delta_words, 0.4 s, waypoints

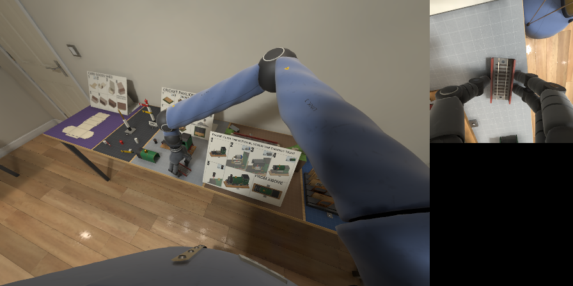R -193 726 467, 0 100 0, -55 0 -84, 46, tips 0 -35 177, 15 34 178, -15 34 178. Base. Camera 748, 0 74 68, 100 0 0

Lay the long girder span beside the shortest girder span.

R up 5 close 20t500507499i500496500m500494500 B500500500
